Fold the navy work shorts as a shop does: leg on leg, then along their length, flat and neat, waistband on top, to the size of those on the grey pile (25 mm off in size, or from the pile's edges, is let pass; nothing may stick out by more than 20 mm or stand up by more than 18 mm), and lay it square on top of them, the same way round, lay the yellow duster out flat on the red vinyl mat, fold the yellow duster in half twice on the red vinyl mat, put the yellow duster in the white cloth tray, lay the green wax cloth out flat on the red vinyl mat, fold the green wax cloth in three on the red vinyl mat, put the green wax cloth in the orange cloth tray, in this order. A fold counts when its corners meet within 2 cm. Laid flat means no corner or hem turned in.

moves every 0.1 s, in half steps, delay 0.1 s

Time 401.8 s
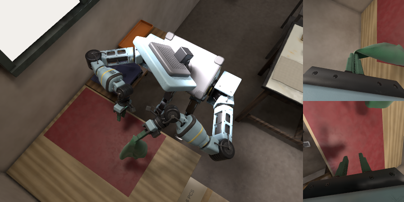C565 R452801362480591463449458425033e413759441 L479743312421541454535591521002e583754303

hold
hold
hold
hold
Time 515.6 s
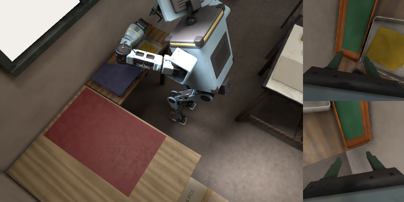C565 R506815589465591523423458549082e586751620 L466816531467592522577540450069e456755449

R536448477500500500514 L530444459502500501524
R533448477 L531446458
R533450477500500500507 L531448458499500502515
R529458482e516476495 L523456467e505468480
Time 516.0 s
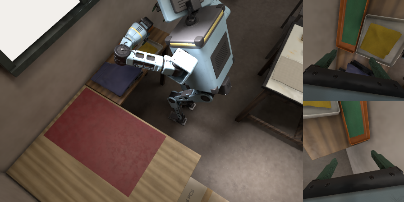C565 R513803583464591523424457549109e591747620 L473804521465591523577541451107e456749442

R520470488 L517470478
R510484494 L510484487500500500500
hold
hold
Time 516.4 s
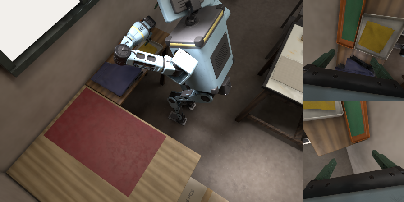C565 R517798581464591523424458549110e595743620 L476798517465591523576542451110e456744438

hold
hold
hold
hold
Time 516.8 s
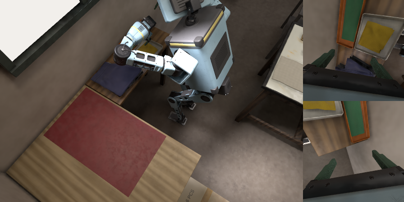C565 R517798581464591523424458549110e594743620 L476798517465591523576542451110e456744438

hold
hold
hold
hold
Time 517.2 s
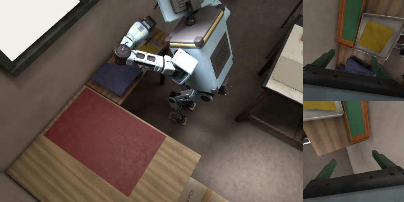C565 R517798581464591523424458549110e594743620 L476798517465591523576542451110e456744438

done
